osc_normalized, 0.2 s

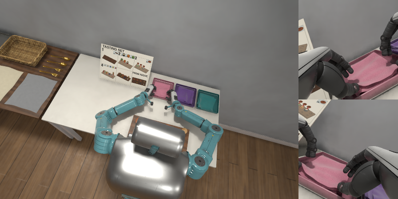R 624 -52 865, 40 43 -81, 90 -1 44, 25, tips 15 27 124, 21 67 125, 4 67 125. L 626 64 865, 40 -38 -83, -90 1 -44, 26, tips 15 -26 124, 21 -67 125, 4 -67 125. Base. Camera -79 55 2051, 46 2 -89, 23 -97 10

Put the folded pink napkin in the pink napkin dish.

[-0.056, -0.002, 0.042, 0.000, 0.000, 0.000, 0.49, 0.000, 0.000, 0.000, 0.000, 0.000, 0.000, 0.000, 0.000, 0.000, -0.059, 0.002, 0.043, 0.000, 0.000, 0.000, 0.46, 0.000, 0.000, 0.000, 0.000, 0.000, 0.000, 0.000, 0.000, 0.000, 0.000, 0.000, 0.000]
